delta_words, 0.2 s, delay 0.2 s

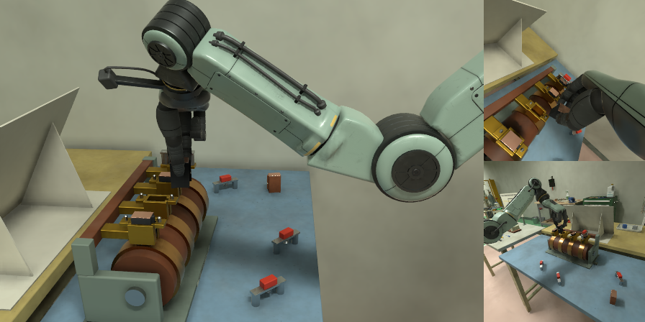R -113 290 700, 0 100 2, -7 -2 100, 15, tips 19 39 149, 31 72 149, 8 73 149, -13 51 67. Base. Camera 1332, 0 38 92, 100 1 0

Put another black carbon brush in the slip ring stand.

R left 37 down 3 near 5 tipaway 1 cw 8 close 15t502514496i499493498m500493497r500499501 B500500500
